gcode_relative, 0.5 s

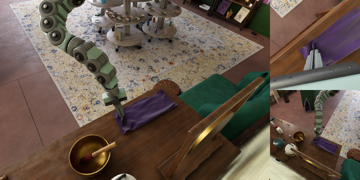R 417 -38 22, 31 10 -94, 37 90 22, 3. Base. Camera 854 -314 775, -52 43 -74, 59 80 5

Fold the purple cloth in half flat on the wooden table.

G91 G1 X-0.4 Y-0.6 Z1.8 A-0.2 B-0.2 C0.2 S33.6
